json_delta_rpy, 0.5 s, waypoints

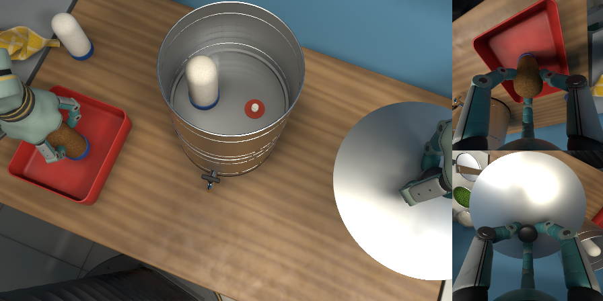R 561 -230 365, 0 0 -100, 0 100 0, 22, tips 0 -20 146, 17 12 146, -14 9 146. L 381 291 115, 0 0 -100, -30 95 0, 42, tips 0 30 146, 25 -13 146, -26 -14 146. Camera 368 -74 797, 21 13 -97, 54 -84 1

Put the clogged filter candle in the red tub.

{"right": {"position": {"x": -0.4, "y": -0.1, "z": 0.9}, "rotation": {"roll": 0.0, "pitch": -0.1, "yaw": 0.0}, "grip": 0.05, "thumb": {"thumb_x": -2.0, "thumb_y": 20.0, "thumb_z": -10.1}, "index": {"index_x": -27.1, "index_y": -14.9, "index_z": -18.0}, "middle": {"middle_x": 25.9, "middle_y": -11.9, "middle_z": -16.9}}, "left": {"position": {"x": 0.5, "y": 0.3, "z": -7.3}, "rotation": {"roll": 0.1, "pitch": -0.1, "yaw": 0.0}, "grip": 0.19, "thumb": {"thumb_x": 1.0, "thumb_y": -21.3, "thumb_z": -9.0}, "index": {"index_x": -24.1, "index_y": 16.5, "index_z": -13.9}, "middle": {"middle_x": 23.0, "middle_y": 16.7, "middle_z": -12.0}}}
